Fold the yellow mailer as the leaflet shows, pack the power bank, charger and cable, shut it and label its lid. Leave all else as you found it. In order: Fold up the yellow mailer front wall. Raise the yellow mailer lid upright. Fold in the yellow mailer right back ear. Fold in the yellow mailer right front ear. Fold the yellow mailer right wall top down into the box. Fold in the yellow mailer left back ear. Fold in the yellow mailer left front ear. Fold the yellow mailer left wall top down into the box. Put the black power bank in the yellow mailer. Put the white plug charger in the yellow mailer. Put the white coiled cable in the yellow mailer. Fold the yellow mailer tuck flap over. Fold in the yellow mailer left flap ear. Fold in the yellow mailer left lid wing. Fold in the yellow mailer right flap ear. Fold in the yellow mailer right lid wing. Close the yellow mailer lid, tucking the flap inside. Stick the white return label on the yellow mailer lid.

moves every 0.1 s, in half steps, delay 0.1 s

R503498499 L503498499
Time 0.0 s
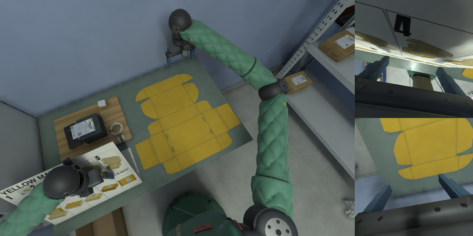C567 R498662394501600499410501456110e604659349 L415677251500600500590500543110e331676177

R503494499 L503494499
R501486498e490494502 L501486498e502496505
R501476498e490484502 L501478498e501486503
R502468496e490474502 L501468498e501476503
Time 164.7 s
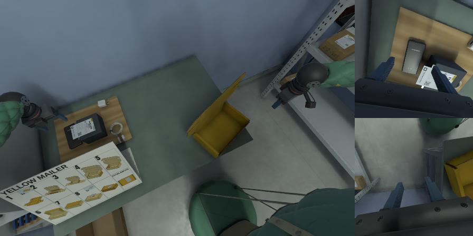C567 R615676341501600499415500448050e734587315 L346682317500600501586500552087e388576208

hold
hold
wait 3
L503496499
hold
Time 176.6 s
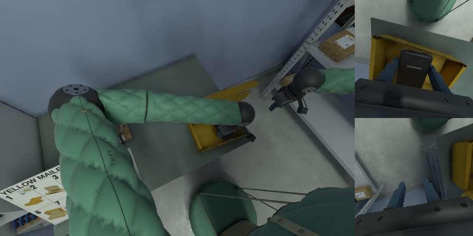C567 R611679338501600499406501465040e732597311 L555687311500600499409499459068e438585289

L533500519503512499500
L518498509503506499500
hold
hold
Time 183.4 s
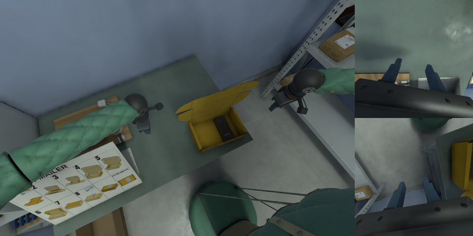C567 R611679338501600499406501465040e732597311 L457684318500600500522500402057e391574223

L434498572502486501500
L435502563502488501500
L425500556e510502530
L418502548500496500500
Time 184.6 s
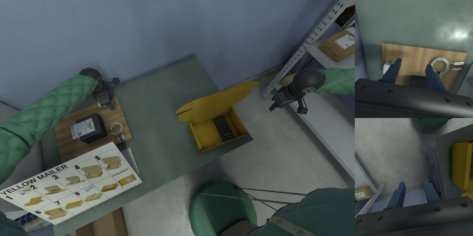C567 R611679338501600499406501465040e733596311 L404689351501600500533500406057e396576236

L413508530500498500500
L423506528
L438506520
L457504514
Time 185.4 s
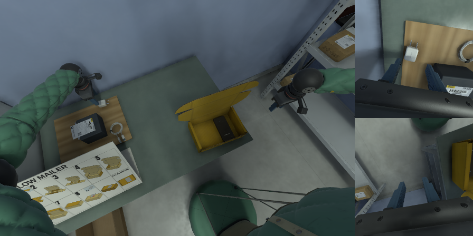C567 R611679338501600499406501465040e733596311 L382692359500600500535500406057e402581245

hold
L499506502500502500503
L498516504500502500496
L498526504500502500500
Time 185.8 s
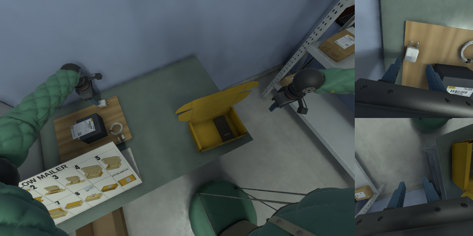C567 R611679338501600499406501465040e733596311 L382693359500600500534500406058e402582246

L496534503502504501492e528528534
L497538501
L499538502
L499540497500500500500
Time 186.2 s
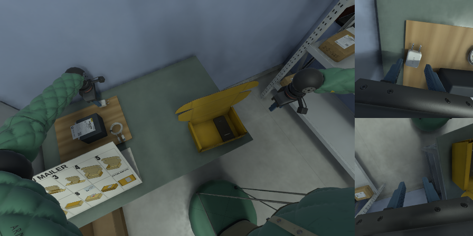C567 R611679338501600499406501465040e733596311 L382701361500600501532501405052e405585249

L499538497
L499528497
L500518496500500500503
L501510494
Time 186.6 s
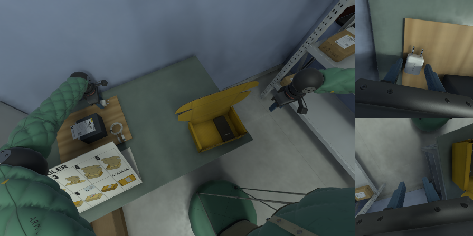C567 R611679338501600499406501465040e733596311 L382708361500600500532500405052e409591252

hold
L499496497502500501496
L499496497502500501481
L499496497500500500500
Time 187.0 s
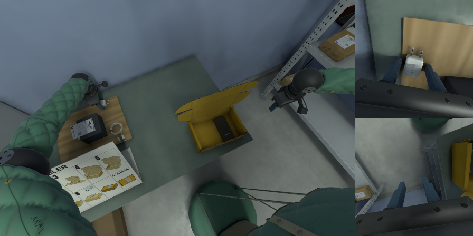C567 R611679338501600499406500465040e733596311 L382709361500600501532501405047e409592252

hold
hold
L499498497500500500490
L499498497500500500490
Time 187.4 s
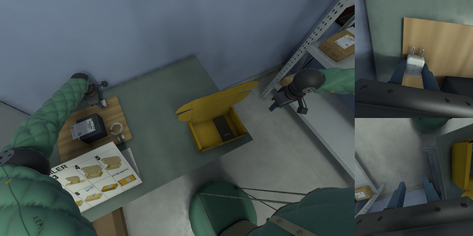C567 R611679338501600499406500465040e733596311 L382709361500600500532500405036e409592252

L502498496500500500490
hold
hold
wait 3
L502484496
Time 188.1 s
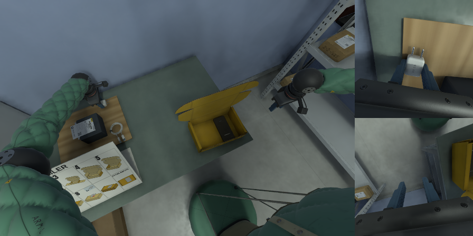C567 R611679338501600499406500465040e733596311 L382709361500600500532500405035e409592252

L507472495e500488509
L514456494
L522450491
L537446489501492498500
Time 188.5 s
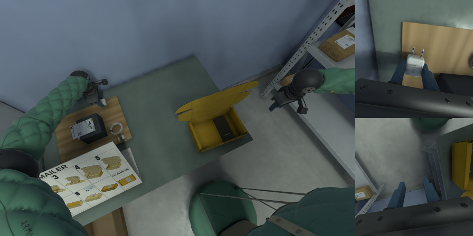C567 R611679338501600499406500465040e733596311 L384703360500600500532500405035e406588250

L549448487501484498500
L564450485500478500500e488474492
L572456481500474500500
L582462479498470499500
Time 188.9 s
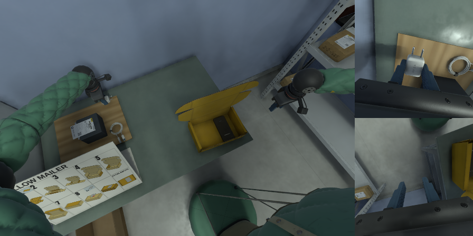C567 R611679338501600499406501465040e733596311 L396693358500600501543501410035e401581244

L582468474499470497500
L586474467501470498500e493488492
L583478459501470498500
L584482453498470499500
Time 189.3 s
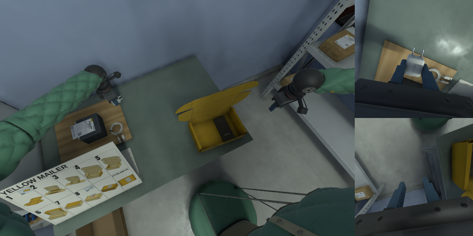C567 R611679338501600499406500465040e733596311 L413687352500600501562501422035e397576239

L582488447498470499500
L582494443500470500500e496502487
L581496442501472498500
L582494440499472497500
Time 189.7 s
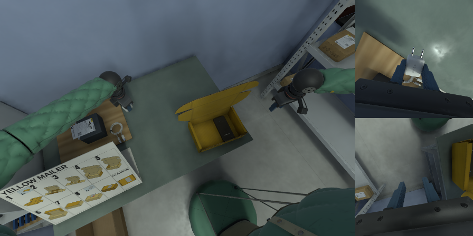C567 R611679338501600499406500465040e732596311 L431685341499600501578501437035e395574233

L579494437499472497500e496510487
L574494437500472500500
L574494434500470500500
L573496431498472499500e498512486
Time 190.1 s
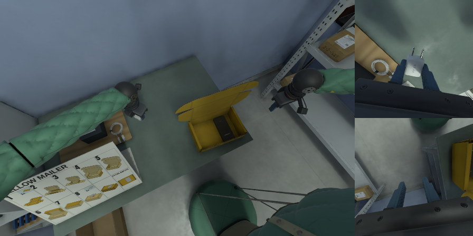C567 R611679338501600499406500465040e733597311 L449684328499600501590501456035e393575228

L572498429499472497500
L569500425501472498500
L565500425500472500500e499518484
L566500426500472500500
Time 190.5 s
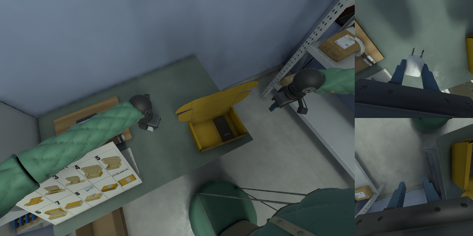C567 R611679338501600499406500465040e732596311 L464684313500600501597501476035e392578223

L566500430500472500500
L570500432498472499500
L572500438498472499500e508528502
L573498452500474500500
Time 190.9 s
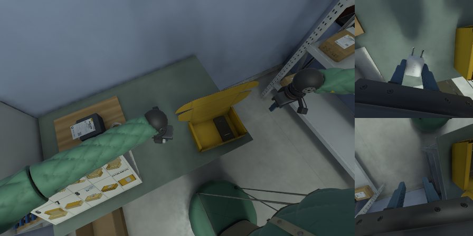C567 R611679338501600499406500465040e732597311 L479684299499600501600501497035e393583219

L577498467501476498500
L586500485501480498500
L583502499500484500500e534538562
L554502505
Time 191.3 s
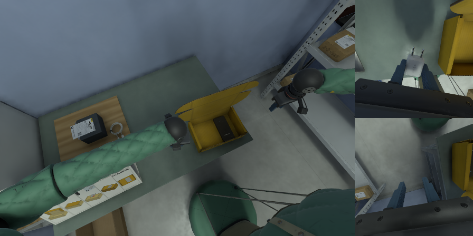C567 R611679338501600499406501465040e732597311 L496685294500600501599500513035e396591224

hold
L499496497
hold
hold
